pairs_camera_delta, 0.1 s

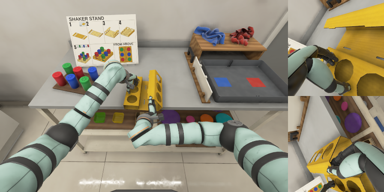R 32 14 602, -3 -89 46, 38 41 83, 0, tips 14 33 104, 18 43 105, 5 42 103. L -61 -43 702, 0 65 76, -45 68 -58, 55, tips 12 -7 104, 18 -75 105, 4 -74 105. Base. Head 0 42. Camera 1369, 0 -66 -75

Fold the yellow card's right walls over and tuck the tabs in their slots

R: position x=+3 y=+3 z=+6 rotation rx=-0.7 ry=+10.0 rz=-8.4 thumb thumb_x=+5 thumb_y=+39 thumb_z=-27 index index_x=-3 index_y=-27 index_z=-17 middle middle_x=-1 middle_y=-9 middle_z=-5 | L: position x=-1 y=+7 z=+8 rotation rx=-0.4 ry=-0.2 rz=+0.1 grip=+3 thumb thumb_x=+0 thumb_y=+2 thumb_z=+1 index index_x=+0 index_y=+0 index_z=+0 middle middle_x=+0 middle_y=+0 middle_z=+0
